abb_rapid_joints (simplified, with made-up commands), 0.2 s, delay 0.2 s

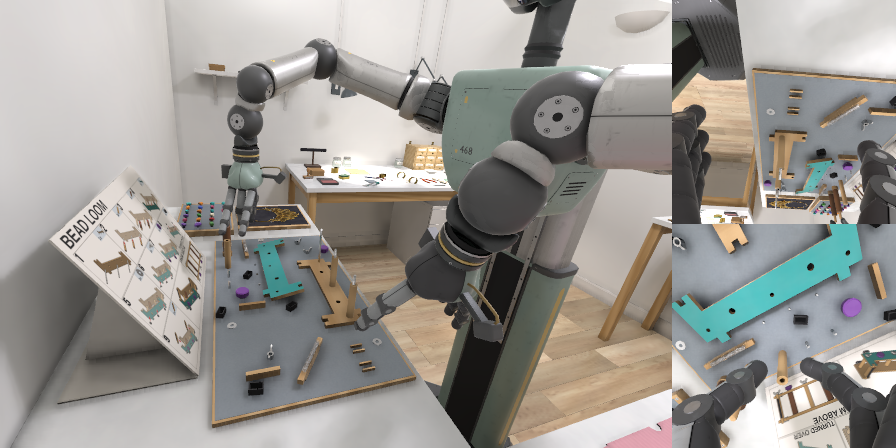R joints 114 40 -125 92 -70 18 81, 573 -284 156, 0 1 -100, 50 86 1, 28, tips 0 -24 145, 23 102 129, 0 22 147, -23 98 133. L joints 103 61 -106 124 -62 16 -31, 429 174 169, -5 -41 -91, 99 -12 0, 126, tips 0 76 145, 23 -74 147, 0 -74 147, -23 -74 147. Torso joints 755. Camera 720 466 456, -43 -82 -37, -90 43 9
T_ROB_R: MoveAbsJ [113.6,39.6,-124.7,92.3,-69.8,17.6,80.5], v10, fine, tool0;
T_ROB_R: g_MoveTo 28.0;
T_ROB_R: Set_thumb [0.0,-23.8,145.0];
T_ROB_R: Set_index [23.0,102.5,129.3];
T_ROB_R: Set_middle [0.0,21.9,146.7];
T_ROB_R: Set_ring [-23.0,97.8,133.3];
T_ROB_L: MoveAbsJ [103.5,60.8,-105.6,124.3,-62.4,16.1,-30.5], v10, fine, tool0;
T_ROB_L: g_MoveTo 126.1;
T_ROB_L: Set_thumb [0.0,75.7,144.9];
T_ROB_L: Set_index [23.0,-74.1,146.5];
T_ROB_L: Set_middle [0.0,-74.1,146.5];
T_ROB_L: Set_ring [-23.0,-74.1,146.5];
Set_torso [754.6];

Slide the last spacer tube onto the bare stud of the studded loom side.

T_ROB_R: MoveAbsJ [109.2,36.3,-127.3,80.7,-66.9,19.1,75.9], v300, fine, tool0;
T_ROB_R: g_MoveTo 28.2;
T_ROB_R: Set_thumb [0.0,-23.8,145.3];
T_ROB_R: Set_index [23.0,102.5,129.5];
T_ROB_R: Set_middle [0.0,21.6,146.6];
T_ROB_R: Set_ring [-23.0,101.8,129.3];
T_ROB_L: MoveAbsJ [103.4,60.8,-105.6,124.3,-62.4,16.0,-30.6], v10, fine, tool0;
Set_torso [755.6];
